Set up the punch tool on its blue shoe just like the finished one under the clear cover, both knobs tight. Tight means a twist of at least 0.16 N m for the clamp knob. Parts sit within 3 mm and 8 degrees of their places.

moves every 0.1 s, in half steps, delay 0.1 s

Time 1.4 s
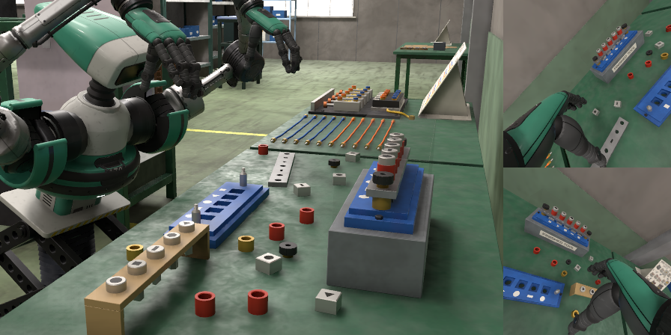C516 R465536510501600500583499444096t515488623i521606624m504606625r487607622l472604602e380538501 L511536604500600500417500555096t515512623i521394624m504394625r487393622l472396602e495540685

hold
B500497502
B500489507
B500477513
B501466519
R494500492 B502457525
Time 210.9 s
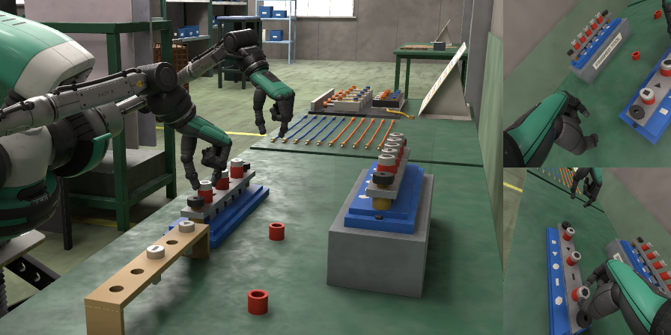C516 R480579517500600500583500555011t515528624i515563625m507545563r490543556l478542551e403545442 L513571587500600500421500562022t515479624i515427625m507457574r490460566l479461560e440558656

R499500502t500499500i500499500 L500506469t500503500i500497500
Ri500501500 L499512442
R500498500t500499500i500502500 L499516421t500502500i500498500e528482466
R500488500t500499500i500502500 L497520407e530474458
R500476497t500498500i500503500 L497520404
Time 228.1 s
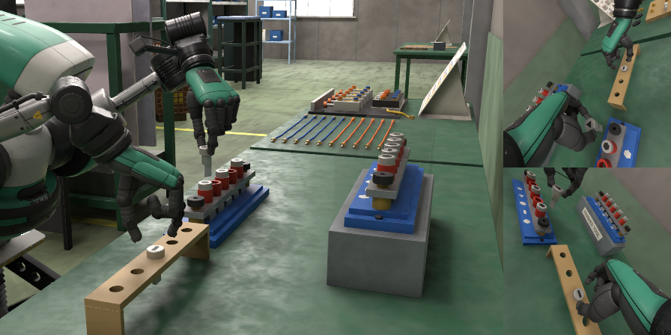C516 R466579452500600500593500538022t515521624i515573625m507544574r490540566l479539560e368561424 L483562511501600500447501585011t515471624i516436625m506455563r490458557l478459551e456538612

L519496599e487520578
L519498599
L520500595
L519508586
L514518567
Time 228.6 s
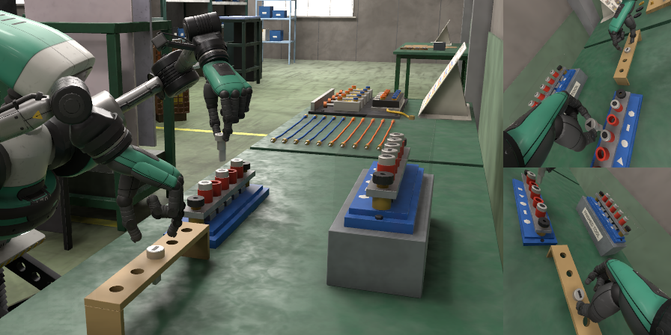C516 R466579452500600500593500538022t515521624i515573625m507544574r490540566l479539560e368561424 L488562537500600500447501585011t516471624i516436625m506455563r490457556l478459551e453545634

L510528545
L505528522e489510522
L501522508e495504509
hold
L498502499500498500500
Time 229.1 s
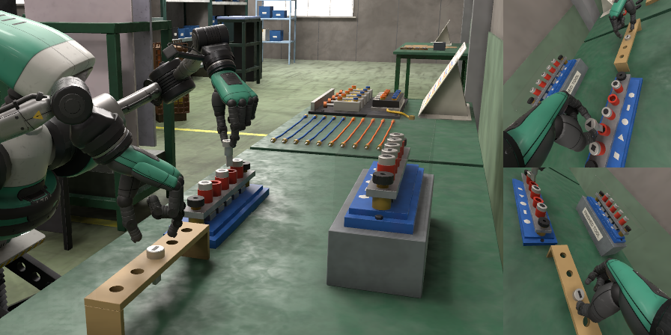C516 R466579452500600500593500538022t515521624i515573625m507544574r490540566l479539560e368561424 L490568548500600500447500585011t516471624i516436625m506455563r490457556l478459551e449550643

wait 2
L500498500
hold
L502500501500498500500
L506500499500492500500
L507502501500490500500
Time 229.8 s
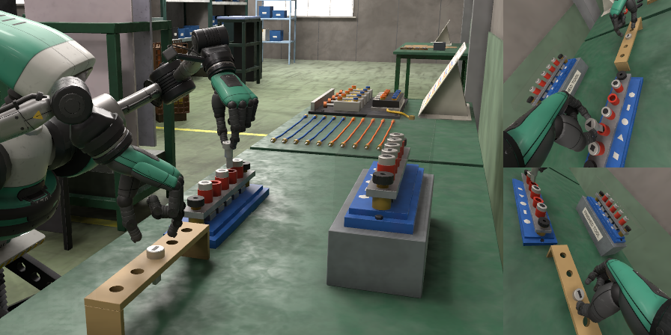C516 R466579452500600500593500538022t515521624i515573625m507544574r490540566l479539560e368561424 L491569548500600500446500584011t516471624i516436625m506455563r490457556l478459551e450550643

L503506500
L500508500
L500508500
L500508500
L499510502t503484496i501516495
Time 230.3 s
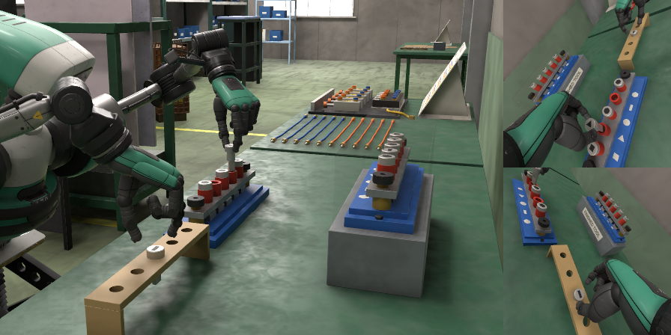C516 R466579452500600500593500538022t515521624i515573625m507544574r490540566l479539560e368561424 L492570548500600500442500582011t516471624i516436625m506455563r490457556l478459551e450550643

L497510500
L497508500
L497508500
L499508502
L500508500t501486496i502514496
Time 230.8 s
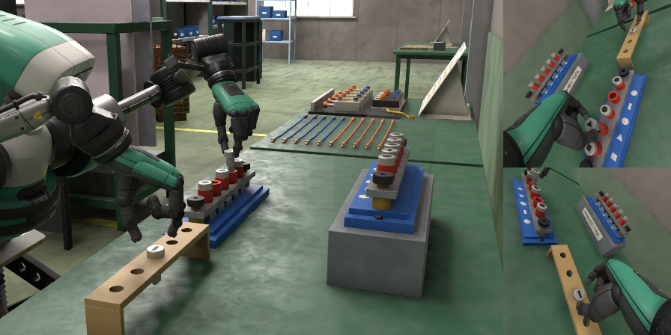C516 R466579452500600500593500538022t515521624i515573625m507544574r490540566l479539560e368561424 L491573548500600500442500582011t517471624i515436625m507455562r490457556l478459551e450552643

L500508500
L497508500t501487496
L497506500i502514496
L499506502t500488496i502513496
L500506500
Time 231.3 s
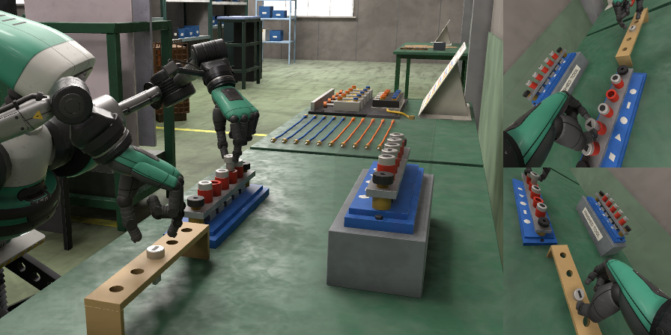C516 R466579452500600500593500538022t515521624i515573625m507544574r490540566l479539560e368561424 L491576548500600500442500582011t517471624i515436625m507455562r490457556l478459551e450553644

L500504500t500487497i502514496
L500504500t501485496i503515495
L500506500t501484496i503516495
L500508500
L500510500t501483495
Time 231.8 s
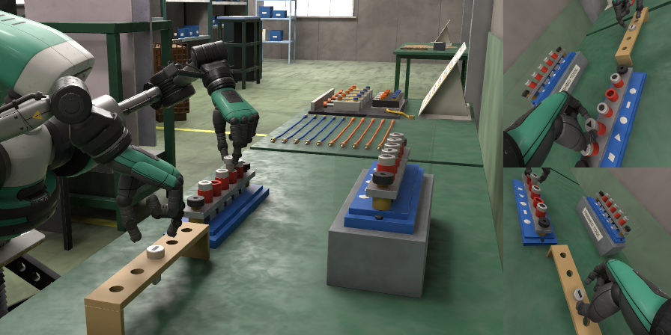C516 R466579452500600500593500538022t515521624i515573625m507544574r490540566l479539560e368561424 L491576548500600500442500582011t516472624i516436625m507455562r490457556l478459551e450553644

L502498501
L502498501
hold
hold
hold
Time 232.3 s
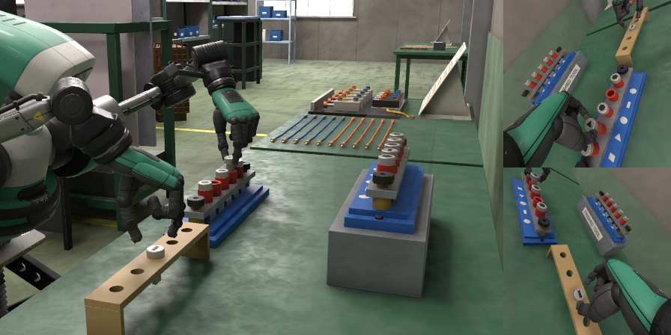C516 R466579452500600500593500538022t515521624i515573625m507544574r490540566l479539560e368561424 L491576548500600500442500582011t516471624i516436625m507455562r490457556l478459551e450553644

hold
hold
L499502502500498500500
hold
L500502500
hold
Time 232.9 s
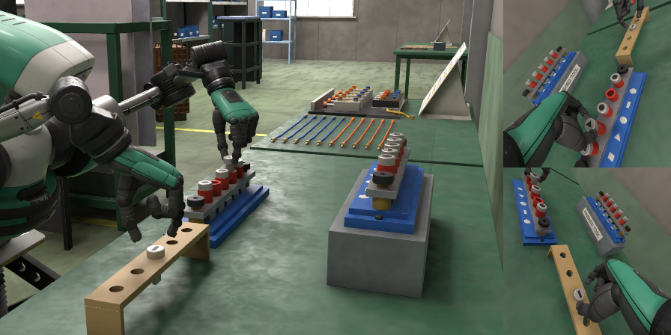C516 R466579452500600500593500538022t515521624i515573625m507544574r490540566l479539560e368561424 L491576548500600500441500581011t516471624i516436625m507455562r490457556l478459551e450553644

hold
L499502502
hold
hold
hold
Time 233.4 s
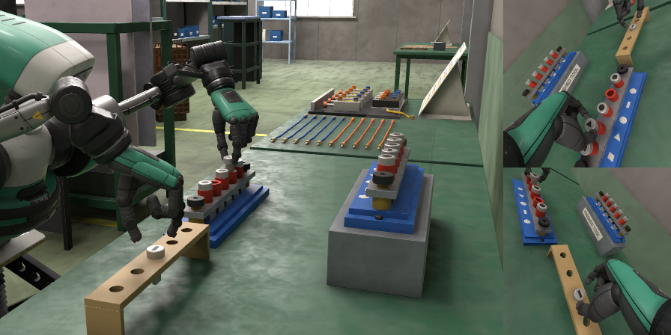C516 R466579452500600500593500538022t515521624i515573625m507544574r490540566l479539560e368561424 L491576548500600500441500581011t516471624i516436625m507455562r490457556l478459551e450553644

L502494501
L500486500
L500478500
L498476499
L498478499
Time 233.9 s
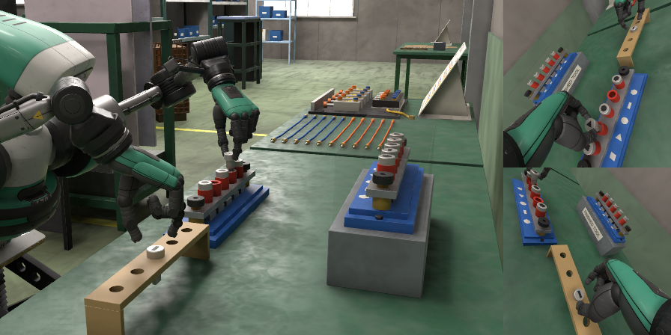C516 R466579452500600500593500538022t515521624i515573625m507544574r490540566l479539560e368561424 L491574548500600500441500581011t516471624i516436625m507455562r490457556l478459551e450553644

L500478500
L500478500
L499480502
L499488502
hold
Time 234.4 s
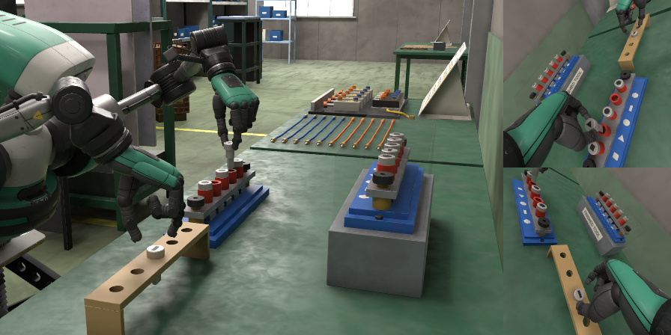C516 R466579452500600500593500538022t515521624i515573625m507544574r490540566l479539560e368561424 L491568548500600500441500581011t516471624i516436625m507455562r490457556l478459551e450551642

hold
L500500500500502500500
L497502500497506497500
L496504502494508495500
L497506503
L499506502497502497500
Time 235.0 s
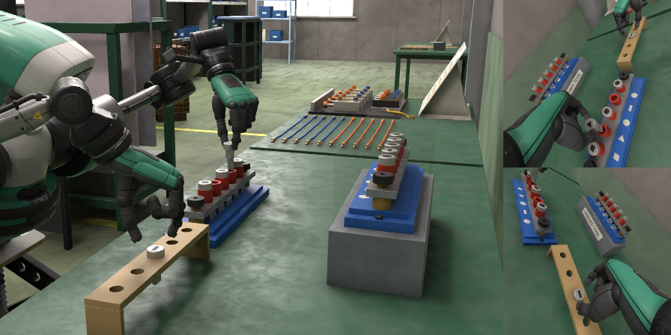C516 R466579452500600500593500538022t515521624i515573625m507544574r490540566l479539560e368561424 L491569548502600498444503583011t516471624i516436625m507455562r490457556l478459551e450552644

L500508500
L500510500
L498510499
L498508499
L500508500
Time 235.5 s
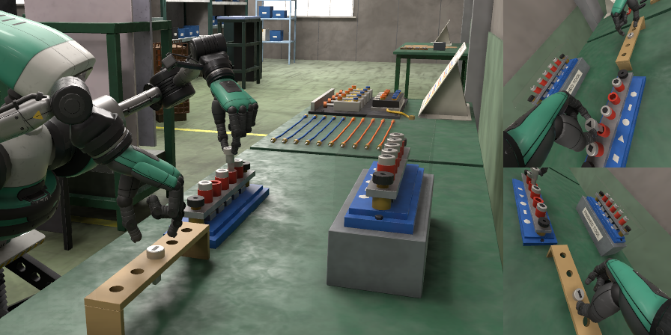C516 R466579452500600500593500538022t515521624i515573625m507544574r490540566l479539560e368561424 L491572548503600497445504584011t516471624i516436625m507455562r490457556l478459551e449554645

L499508502
L497508500
L498508499
L498508499
L500508500
